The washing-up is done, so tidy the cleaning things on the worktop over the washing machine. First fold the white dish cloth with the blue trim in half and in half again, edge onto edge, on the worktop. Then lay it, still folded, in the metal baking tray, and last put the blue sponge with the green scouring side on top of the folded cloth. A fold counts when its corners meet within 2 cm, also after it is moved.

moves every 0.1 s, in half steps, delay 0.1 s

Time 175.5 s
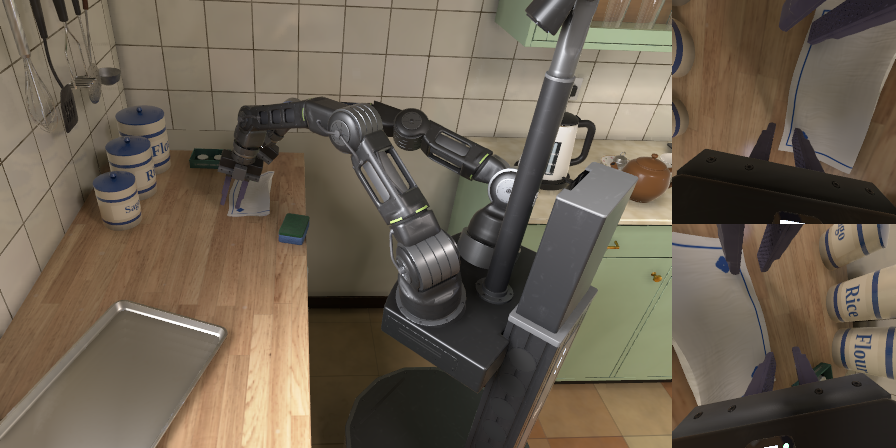C536 R431700587434575496425434496030e559649570 L436704550471596498596529505030e517616497

R500472498500500508500 L500476461
R506464500500502516500 L503448479499500504500e515480488
R529464507498500517530 L508440500501488504540
R568470516499500511500 L520456522508466500540
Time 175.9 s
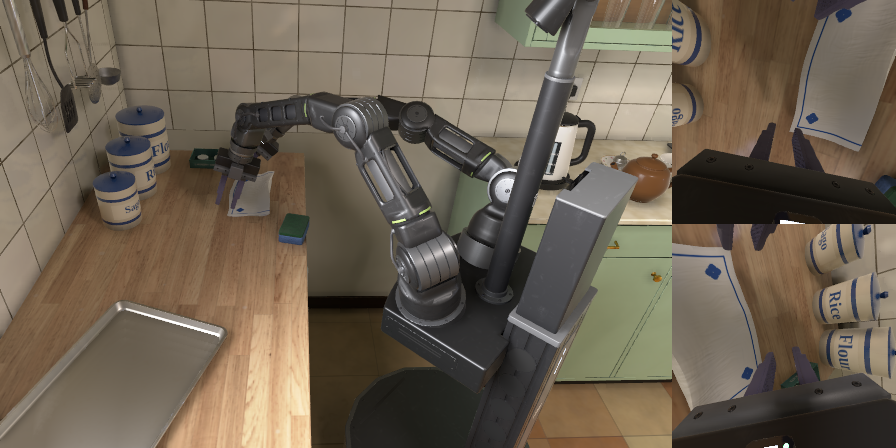C536 R431693587428569496431427496030e563645573 L435697543469595499595531506030e519611492

R594478521499500504500 L527474534512452499540
R607484522 L533484539514446498540
R609486522 L533488541516446496540
R609486522 L531490542516446496540
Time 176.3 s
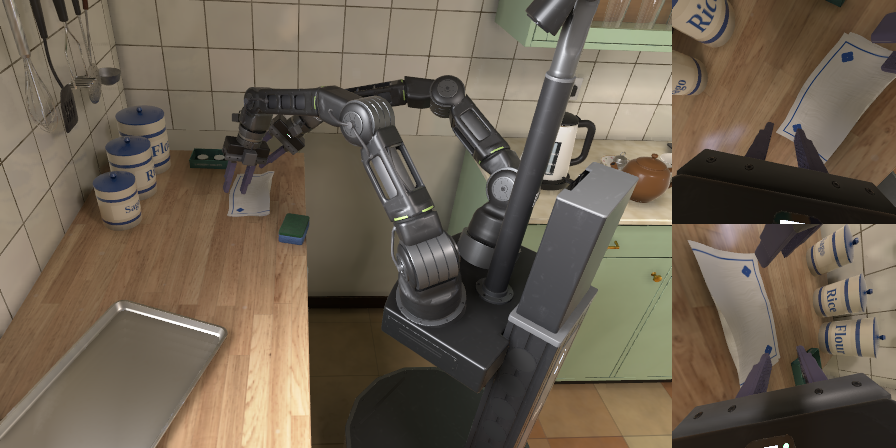C536 R454689592425566497434425497053e588627586 L442692552472596497584526547046e523613498

R607490516 L531492542516444496540
R610494509 L534494543516442496540
R602502495500498498505 L531498540514446498540
R591512477 L525502533514452498535
